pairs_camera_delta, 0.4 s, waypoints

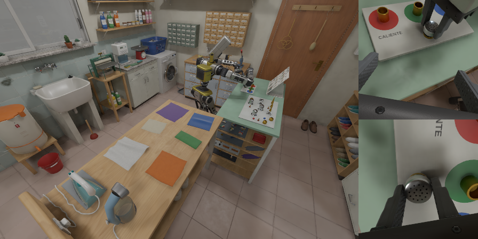R 907 -464 2034, 0 78 62, 95 19 -23, 37. L 867 -598 2104, 33 93 -15, -90 27 -34, 110. Base. Camera 1797, 1 -78 -63

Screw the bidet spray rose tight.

R: position x=+0 y=+1 z=-1 rotation rx=-0.1 ry=+36.0 rz=+28.9 grip=-3 | L: position x=+0 y=+0 z=+0 | base forward=+0 left=+0 turn_left=+0.0
